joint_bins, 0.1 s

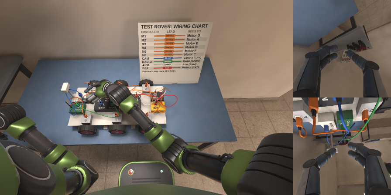R joints -44 15 94 4 -40 -113, 485 304 1016, -1 88 -47, -100 -1 0, 29, tips 0 -24 145, 12 22 147, -12 22 147. L joints 50 0 122 128 72 96, 333 684 1050, 36 68 -64, -74 62 24, 21, tips 0 20 146, 12 -19 147, -12 -19 146. Torso joints 658. Base. Head -1 60. Camera 99 0 1647, 50 -1 -87, -3 -100 0

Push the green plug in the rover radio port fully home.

123 135 120 120 126 112 58 128 128 128 128 128 128 128 128 128 128 128 128 128 128 128 44 128 128 128 128 128 128 128 128 128 128 128 128 128 128 128
